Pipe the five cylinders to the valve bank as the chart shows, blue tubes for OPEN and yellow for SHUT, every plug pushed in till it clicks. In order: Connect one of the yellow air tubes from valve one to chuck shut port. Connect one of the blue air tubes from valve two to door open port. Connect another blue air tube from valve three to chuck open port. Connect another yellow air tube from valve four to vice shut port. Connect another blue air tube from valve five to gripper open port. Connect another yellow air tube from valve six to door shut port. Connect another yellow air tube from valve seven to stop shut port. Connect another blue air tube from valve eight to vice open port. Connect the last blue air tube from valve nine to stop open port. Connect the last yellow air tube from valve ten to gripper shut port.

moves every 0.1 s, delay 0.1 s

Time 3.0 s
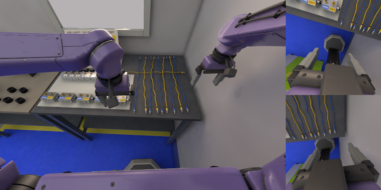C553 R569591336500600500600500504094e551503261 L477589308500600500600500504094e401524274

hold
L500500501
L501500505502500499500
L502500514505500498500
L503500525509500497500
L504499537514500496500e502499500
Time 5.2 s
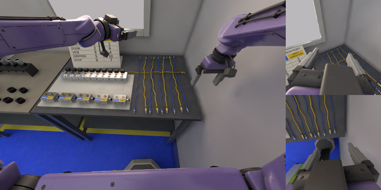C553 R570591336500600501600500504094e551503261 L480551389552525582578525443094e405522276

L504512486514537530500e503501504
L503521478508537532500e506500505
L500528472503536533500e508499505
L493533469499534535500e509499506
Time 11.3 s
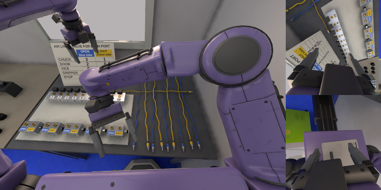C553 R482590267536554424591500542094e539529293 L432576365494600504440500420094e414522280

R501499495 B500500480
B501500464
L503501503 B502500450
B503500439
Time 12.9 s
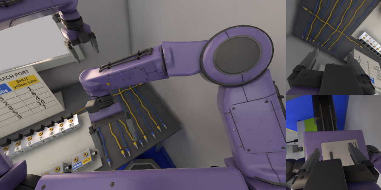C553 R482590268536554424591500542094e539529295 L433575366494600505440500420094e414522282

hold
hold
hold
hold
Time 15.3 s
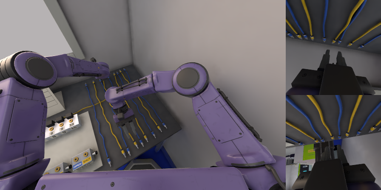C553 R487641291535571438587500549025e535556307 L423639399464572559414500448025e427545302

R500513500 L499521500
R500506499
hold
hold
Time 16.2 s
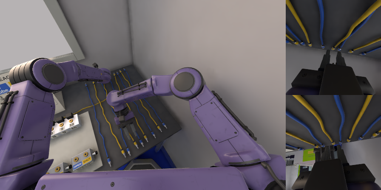C553 R487646291535571439587500549025e535561308 L422646400465571561414500449023e429551305

R503506492500494500500e500507501 L487507523500514500500
R505509489500493500500e500510502 L486509525501515500500
R506510488500492500500e500511502 L486511524501513500500
R506510488500492500500e499509501 L490511520501509500500
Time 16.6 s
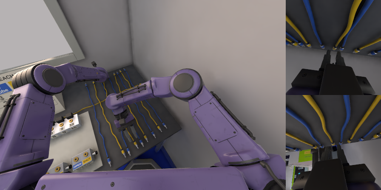C553 R488648288539571441583500555025e535562308 L418649407474571565407500462020e425557306

R506509489500494500500e500507501 L494511515
R506509491500496500500 L500509510
R506508493 L505506505
R505508494 L508504499
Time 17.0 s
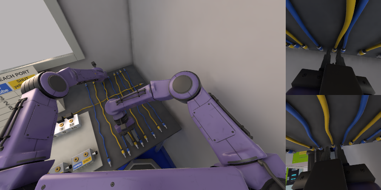C553 R490651285543571444580500560025e535565308 L416653412478571567405500468020e423565306

R504506494 L507504493
R503505495 L505504490
R502503497 L503503491
R501503499 L502502494
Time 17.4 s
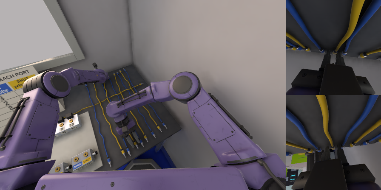C553 R491654283543571444579500561025e535566308 L419654410478571567405501468020e424564307

R501503500 L501502497
hold
L501502499
hold
R500502500500500500475 L501502499499500500480
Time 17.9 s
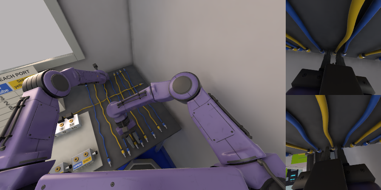C553 R491654283543571444579500561025e535566309 L419654409478571567405500468020e425563307

hold
hold
hold
hold
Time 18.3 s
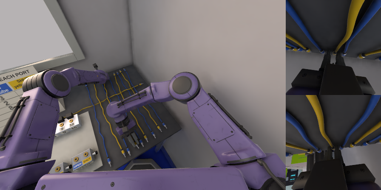C553 R491654283543571444579500561011e535566309 L419654409477571567405500468020e425563307

hold
L500502500
hold
R500499500 L500499500
R500493500 L500492500
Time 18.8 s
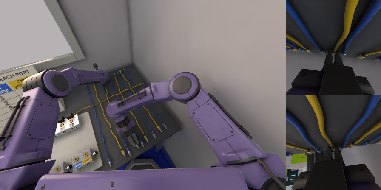C553 R491654283543571444579500561011e535566309 L419654409477571567405500468011e425563307

R498483503501500501500 L500482497
R494472507503500502500 L500469493498498499500
R487465515506500504500e504474497 L500460484495495498500
R479463524509500507500e503474496 L500456475490491496500
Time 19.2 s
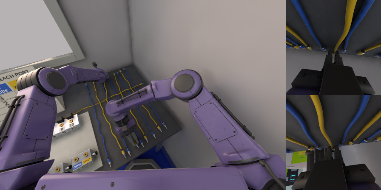C553 R491650284542572445579500561011e536563308 L419650408478571566405500468011e425559306

R473463533513499510500e501475495 L500455466486488495500
R469464538515499511500e500476494 L501455462484486493500
R467464540516499512500 L501454459483485492500
R466464539516499513500 L501452457483485491500
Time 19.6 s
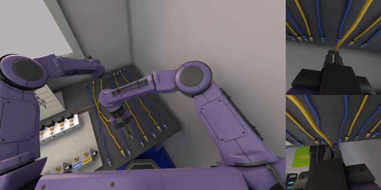C553 R483638293535582454579500561011e537554307 L419636400474580555410500457011e419546300

R465463539517499513500 L500452456483485490500
R463463540517499513500 L500452456483485489500e480476476
R462464541517499513500 L500453457483484488500e481480477
R463465542517499513500 L499454457484484488500
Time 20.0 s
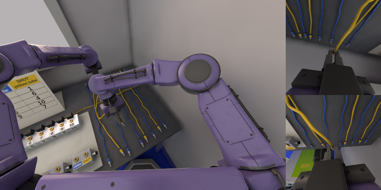C553 R471626306523593471578500562011e535547304 L419620386476590536418501442011e413535293

R468468538515499512500 L500458461486486489500
R474473532513499510500e496494495 L500466467488489491500
R482481522509499508500 L502476477491492493500
hold
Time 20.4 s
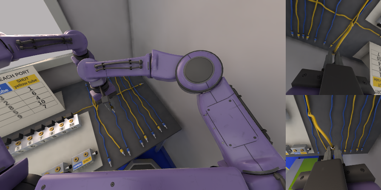C553 R461616318511599487578500563011e533544301 L419606373483597519428501430011e408529285

L501494495
L500499499
hold
hold
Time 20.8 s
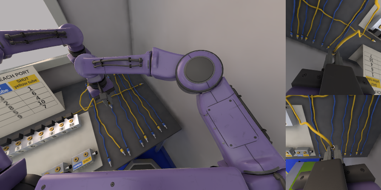C553 R458613321507599491577500564011e532544301 L419603370486598513431500427011e407528284

hold
hold
hold
hold
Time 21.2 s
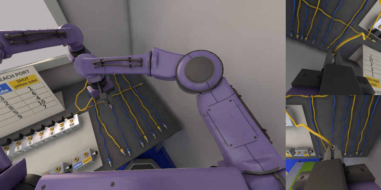C553 R458613322507599491577500564011e532544301 L419603370486598513431500427011e407528284

hold
hold
hold
hold
B500500501
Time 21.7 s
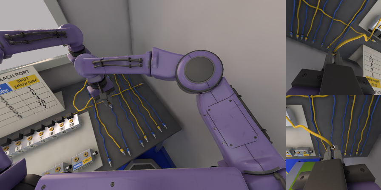C553 R458613321507599491577500564011e532544301 L419603370486598513431500427011e407528284

B499500506
B498500513
B496500522
R499499499 L499499498 B495500530
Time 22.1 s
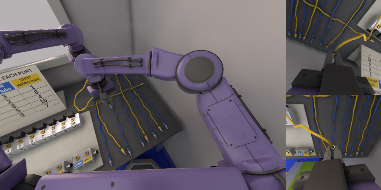C553 R458613321507599491577501564011e533544301 L419603370486598513431500427011e407528284

L498499498 B493500539
R499499499 B492500546
B491500553
R499500499 B490499559
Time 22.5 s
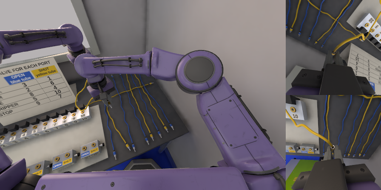C553 R458613321507599491577500564011e534544301 L419603370486598513431500427011e408528286

B489499566
R499500499 L499499499500499500500 B488499571
B487499575
B486499579
